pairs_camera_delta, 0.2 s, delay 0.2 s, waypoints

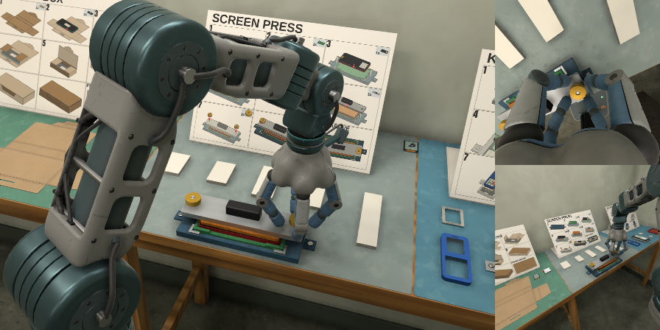R 87 95 855, -2 80 60, -3 60 -80, 41, tips 0 -30 157, 30 0 157, 0 30 157, -30 0 157. Camera 647, 2 -80 -60

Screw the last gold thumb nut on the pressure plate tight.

position x=+1 y=+0 z=+0 rotation rx=+0.9 ry=-31.6 rz=-23.6 grip=-1 thumb thumb_x=+0 thumb_y=+0 thumb_z=+0 index index_x=+0 index_y=+0 index_z=-1 middle middle_x=+0 middle_y=+0 middle_z=+0 ring ring_x=+0 ring_y=+0 ring_z=+0
